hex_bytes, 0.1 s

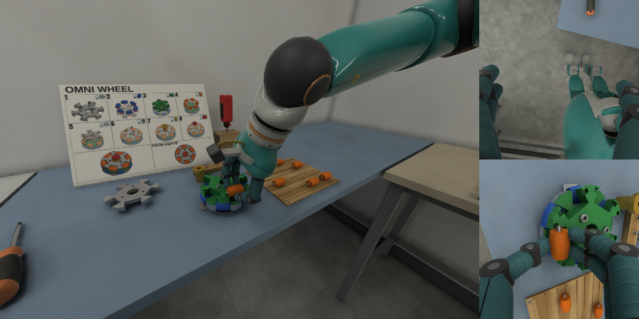R -8 203 279, -31 90 32, -43 -43 79, 17, tips 0 -18 145, 12 17 147, -12 17 146. L -346 -183 -52, 0 100 0, 76 0 64, 126, tips 0 75 145, 12 -74 147, -12 -74 147. Base. Head -40 26. Camera 270, 0 43 90, 100 0 0

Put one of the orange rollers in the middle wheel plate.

7FE7F38117FE7B27DAF9D800800800800800800800800800800800800800800800000800800800800800800800800800800800800800800
